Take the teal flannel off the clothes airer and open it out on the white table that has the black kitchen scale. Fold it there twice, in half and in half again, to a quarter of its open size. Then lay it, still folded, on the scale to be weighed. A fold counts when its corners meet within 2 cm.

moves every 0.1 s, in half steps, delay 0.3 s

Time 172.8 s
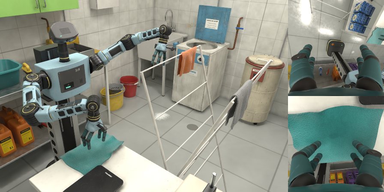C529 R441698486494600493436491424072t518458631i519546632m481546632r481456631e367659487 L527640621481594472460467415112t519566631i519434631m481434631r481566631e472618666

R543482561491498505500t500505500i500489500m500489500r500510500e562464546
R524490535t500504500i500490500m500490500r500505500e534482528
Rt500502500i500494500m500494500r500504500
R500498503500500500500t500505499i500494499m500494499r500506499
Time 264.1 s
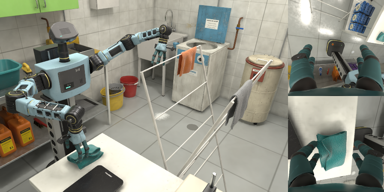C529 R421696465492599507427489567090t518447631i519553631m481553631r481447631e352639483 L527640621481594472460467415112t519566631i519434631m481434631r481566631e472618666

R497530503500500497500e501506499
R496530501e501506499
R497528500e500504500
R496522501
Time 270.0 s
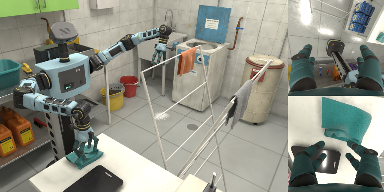C529 R435692458502600494554504584053t518465631i519534631m481534631r481466631e361635486 L527640621481594472460467415112t519566631i519434631m481434631r481566631e472618666

R501528499
R500534500497508500500
R499538501
R496532501
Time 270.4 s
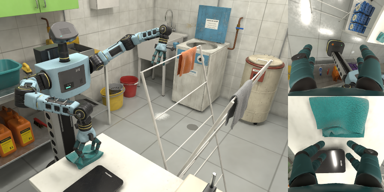C529 R437694457501600490573505568053t518465631i519534631m481534631r481466631e363635486 L527640621481594472460467415112t519566631i519434631m481434631r481566631e472618666

R496524501
hold
R497506500
hold
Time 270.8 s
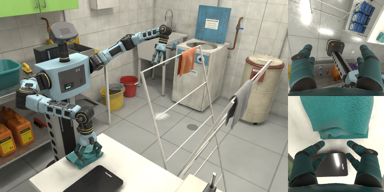C529 R437700457501599489575506566053t518465631i519534631m481534631r481466631e364637486 L527640621481594472460467415112t519566631i519434631m481434631r481566631e472618666

hold
hold
hold
R499502501
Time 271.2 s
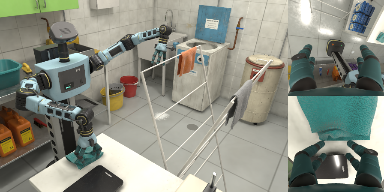C529 R437701457501599489575506566053t518465631i519534631m481534631r481466631e363638486 L527640621481594472460467415112t519566631i519434631m481434631r481566631e472618666

R499506501
R499510501
R499512501
R499512501
R499512501
R500512500
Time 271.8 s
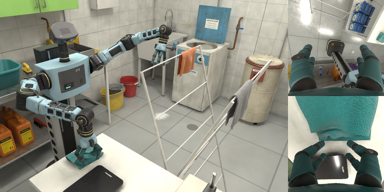C529 R437702457501599489575506566053t518465631i519534631m481534631r481466631e364638486 L527640621481594472460467415112t519566631i519434631m481434631r481566631e472618666

R500512500
R500512500
R497512500
R497512500
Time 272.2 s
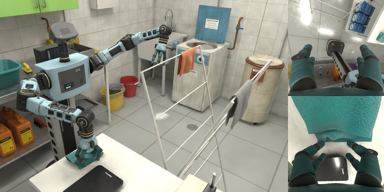C529 R438705457501599489575506566053t518465631i519534631m481534631r481466631e364639486 L527640621481594472460467415112t519566631i519434631m481434631r481566631e472618666

R497512500
R499512501
R499512501
R499510501
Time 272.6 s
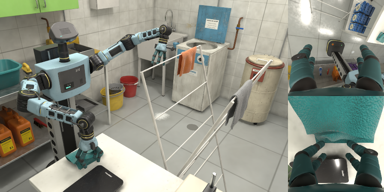C529 R438707457501599489575506566053t518465631i519534631m481534631r481466631e364640486 L527640621481594472460467415112t519566631i519434631m481434631r481566631e472618666

R497498500
hold
Rt500501500
Ri500502500
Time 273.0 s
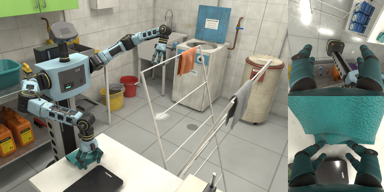C529 R438708457501599489575506566053t518465631i519534631m481534631r481466631e365641486 L527640621481594472460467415112t519566631i519434631m481434631r481566631e472618666

hold
hold
R497500500501498499500t500499501i500504500m500503500r500498500
R496500498501496499500t500496501i500506500m500505500r500496500
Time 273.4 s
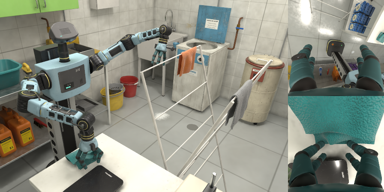C529 R438708457501599489575506566053t518465631i519534631m481534631r481466631e365641486 L527640621481594472460467415112t519566631i519434631m481434631r481566631e472618666

R496500496501494499500t501495500i500507500r500496500
R495500494501494499500t501493500i500508500m500505500r500495500
R496500496501494499500t500494500i500508500
R496500496500494497500t500493500i500509500m500504500r500495500
